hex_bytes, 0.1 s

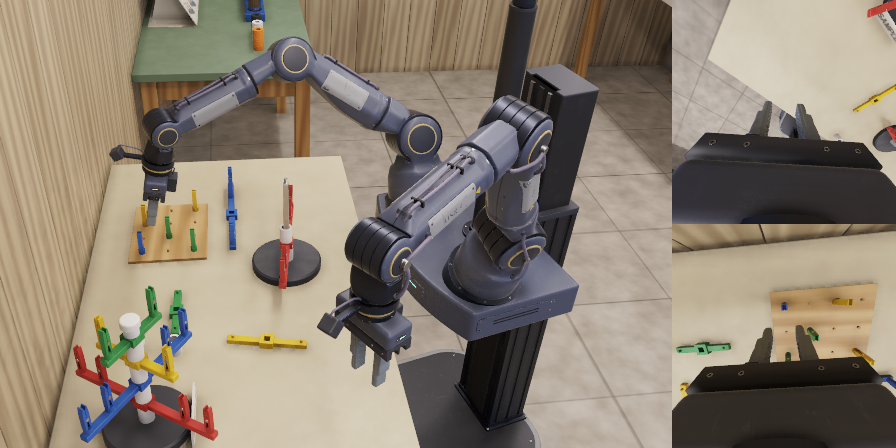R -386 954 1337, -20 98 -3, -14 0 99, 33. L 74 800 743, 0 100 0, -65 0 76, 34. Base. Camera 1071, 2 59 81, 100 -3 0

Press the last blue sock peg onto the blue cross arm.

86D7F785B800800800B3F800800800800800800B10800800800
